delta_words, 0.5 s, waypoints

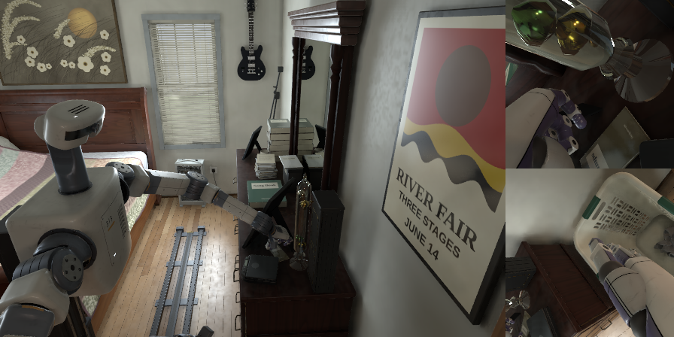R -78 722 589, 22 17 96, 59 76 -27, 30, tips 55 104 74, 27 143 97, 4 153 102, -18 145 98, -40 123 85. L 109 924 1164, -12 95 30, -94 -1 -35, 36, tips 15 -11 112, 15 -82 113, 7 -43 75, -10 -41 66, -21 -39 59. Base. Camera 1852, 0 41 91, 100 1 0

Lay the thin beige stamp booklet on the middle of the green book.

R right 0 open 1t501500501i500499500m500500500r500500500l501500500 L right 9 down 16 away 12 tipaway 0 open 1t500500500i500500500m500500499r500501500l501499500 B500500500
